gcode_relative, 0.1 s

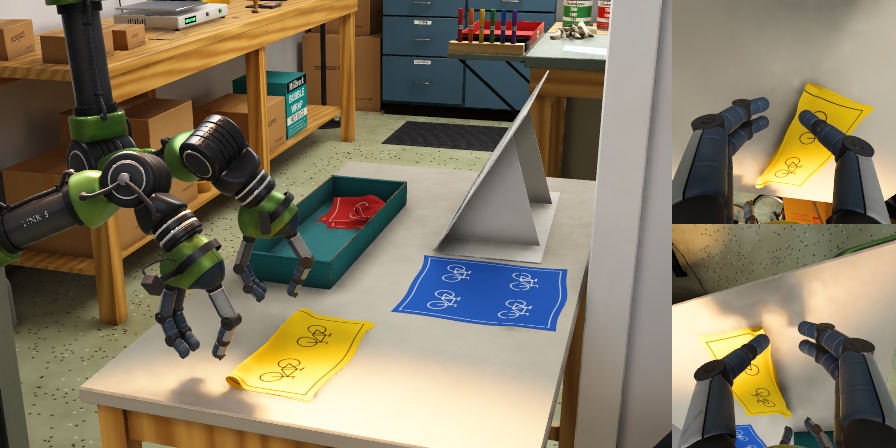R 461 -134 55, 7 -1 -100, -99 14 -7, 31, tips 0 -25 145, 12 23 147, -12 24 147. L 479 73 55, 6 2 -100, 96 27 6, 32, tips 0 25 145, 12 -24 146, -12 -24 146. Base. Camera 1006 -1127 621, -32 89 -34, 94 33 -1

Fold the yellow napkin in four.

T1 G91 G1 X0.0 Y0.0 Z0.0 A0.0 B0.0 C0.0 S31.6
T2 G91 G1 X0.8 Y0.0 Z-0.2 A0.2 B0.2 C0.0 S32.2
